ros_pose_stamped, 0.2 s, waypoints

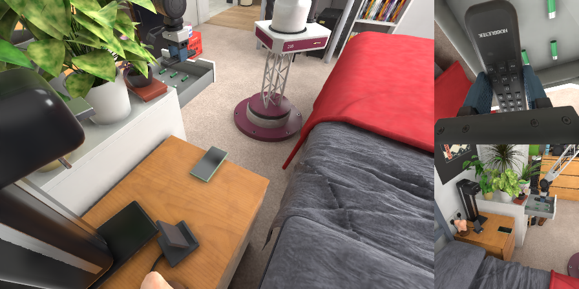R 309 -654 181, 0 0 -100, -81 -58 0, 45. Camera 1154 -680 527, -66 14 -74, 23 97 -2
pose: {position: {x: 0.3094, y: -0.6540, z: 0.1813}, orientation: {x: -0.890, y: 0.457, z: 0.002, w: 0.001}}
gripper: {position: 0.0454}

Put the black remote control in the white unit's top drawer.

pose: {position: {x: 0.2852, y: -0.6721, z: 0.1662}, orientation: {x: -0.908, y: 0.420, z: 0.001, w: 0.001}}
gripper: {position: 0.0356}
